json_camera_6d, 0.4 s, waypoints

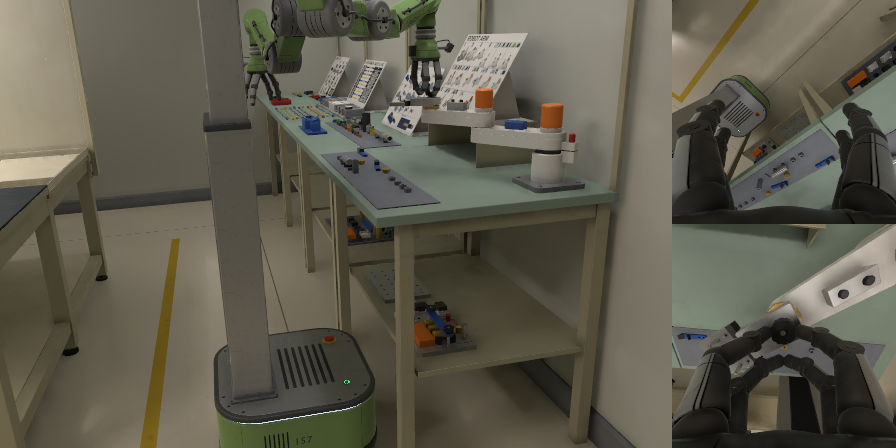R 270 -400 1786, 5 95 31, 33 28 -90, 24, tips 18 -20 147, 18 20 146, -18 6 142, -18 -7 142. L -257 -434 2064, 5 95 30, 52 -28 81, 126, tips 18 74 147, 18 -74 147, -18 -74 147, -18 74 147. Base. Camera 1196, -4 -95 -30
{"right": {"position": [0.270, -0.400, 1.786], "rotation": [0.944, -0.141, 0.298, 0.327, 0.276, -0.904], "gripper": 0.024, "thumb": [0.018, -0.020, 0.147], "index": [0.018, 0.020, 0.146], "middle": [-0.018, 0.006, 0.142], "ring": [-0.018, -0.007, 0.142]}, "left": {"position": [-0.257, -0.434, 2.064], "rotation": [-0.852, -0.119, 0.510, 0.521, -0.281, 0.806], "gripper": 0.126, "thumb": [0.018, 0.074, 0.147], "index": [0.018, -0.074, 0.147], "middle": [-0.018, -0.074, 0.147], "ring": [-0.018, 0.074, 0.147]}, "base": [0.000, 0.000, 0.000]}

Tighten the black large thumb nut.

{"right": {"position": [0.272, -0.405, 1.801], "rotation": [0.809, 0.146, -0.570, -0.587, 0.269, -0.764], "gripper": 0.009, "thumb": [0.019, -0.010, 0.144], "index": [0.018, 0.008, 0.142], "middle": [-0.018, 0.008, 0.143], "ring": [-0.018, -0.008, 0.142]}, "left": {"position": [-0.257, -0.434, 2.063], "rotation": [-0.851, -0.126, 0.510, 0.523, -0.285, 0.803], "gripper": 0.126, "thumb": [0.018, 0.074, 0.147], "index": [0.018, -0.074, 0.147], "middle": [-0.018, -0.074, 0.147], "ring": [-0.018, 0.074, 0.147]}, "base": [0.000, 0.000, 0.000]}
